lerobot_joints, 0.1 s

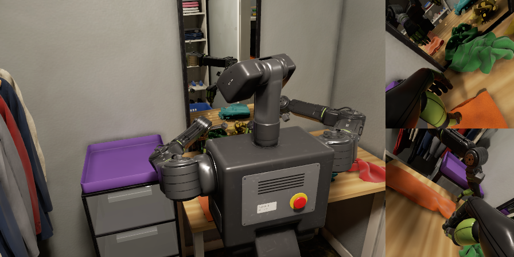R joints 82 50 -81 79 124 -64 -61, 535 -194 963, 3 17 -98, 17 97 18, 0, tips 13 44 123, 21 49 125, 4 50 124, -13 51 122, -27 53 109. L joints 69 7 -66 60 33 -69 47, 665 11 893, 4 0 -100, -100 7 -4, 50, tips 15 -14 125, 21 -79 126, 4 -80 126, -13 -80 122, -27 -82 109. Torso joints 404. Base. Camera -597 308 1580, 90 -18 -40, -22 -97 -6
{"right_j1.pos": 81.7, "right_j2.pos": 50.4, "right_j3.pos": -81.2, "right_j4.pos": 79.3, "right_j5.pos": 124.0, "right_j6.pos": -63.9, "right_j7.pos": -60.8, "right_grip.pos": 0, "right_thumb_x.pos": 13.1, "right_thumb_y.pos": 44.0, "right_thumb_z.pos": 123.0, "right_index_x.pos": 20.9, "right_index_y.pos": 48.6, "right_index_z.pos": 125.0, "right_middle_x.pos": 4.1, "right_middle_y.pos": 49.6, "right_middle_z.pos": 124.5, "right_ring_x.pos": -12.5, "right_ring_y.pos": 50.9, "right_ring_z.pos": 121.9, "right_little_x.pos": -27.5, "right_little_y.pos": 52.8, "right_little_z.pos": 109.4, "left_j1.pos": 69.2, "left_j2.pos": 6.7, "left_j3.pos": -65.6, "left_j4.pos": 60.3, "left_j5.pos": 33.3, "left_j6.pos": -68.7, "left_j7.pos": 46.7, "left_grip.pos": 52, "left_thumb_x.pos": 15.0, "left_thumb_y.pos": -14.4, "left_thumb_z.pos": 124.8, "left_index_x.pos": 21.3, "left_index_y.pos": -79.5, "left_index_z.pos": 125.7, "left_middle_x.pos": 4.2, "left_middle_y.pos": -79.7, "left_middle_z.pos": 125.6, "left_ring_x.pos": -12.8, "left_ring_y.pos": -79.6, "left_ring_z.pos": 121.7, "left_little_x.pos": -27.5, "left_little_y.pos": -82.1, "left_little_z.pos": 108.9, "t1.pos": 404.1, "forward.pos": 0.0, "left.pos": 0.0, "turn_left.pos": 0.0}

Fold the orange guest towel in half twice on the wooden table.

{"right_j1.pos": 82.2, "right_j2.pos": 50.6, "right_j3.pos": -81.7, "right_j4.pos": 79.7, "right_j5.pos": 123.9, "right_j6.pos": -63.4, "right_j7.pos": -60.4, "right_grip.pos": 0, "right_thumb_x.pos": 15.6, "right_thumb_y.pos": 48.0, "right_thumb_z.pos": 121.5, "right_index_x.pos": 20.4, "right_index_y.pos": 48.1, "right_index_z.pos": 124.0, "right_middle_x.pos": 4.1, "right_middle_y.pos": 51.1, "right_middle_z.pos": 124.5, "right_ring_x.pos": -12.5, "right_ring_y.pos": 53.9, "right_ring_z.pos": 121.9, "right_little_x.pos": -27.5, "right_little_y.pos": 55.8, "right_little_z.pos": 109.4, "left_j1.pos": 71.0, "left_j2.pos": 8.4, "left_j3.pos": -66.5, "left_j4.pos": 62.4, "left_j5.pos": 36.3, "left_j6.pos": -67.9, "left_j7.pos": 44.2, "left_grip.pos": 52, "left_thumb_x.pos": 15.2, "left_thumb_y.pos": -14.2, "left_thumb_z.pos": 124.8, "left_index_x.pos": 21.3, "left_index_y.pos": -78.5, "left_index_z.pos": 125.7, "left_middle_x.pos": 4.2, "left_middle_y.pos": -78.7, "left_middle_z.pos": 125.6, "left_ring_x.pos": -12.7, "left_ring_y.pos": -79.8, "left_ring_z.pos": 121.7, "left_little_x.pos": -27.5, "left_little_y.pos": -81.2, "left_little_z.pos": 108.9, "t1.pos": 403.1, "forward.pos": 0.2, "left.pos": 0.1, "turn_left.pos": 0.0}
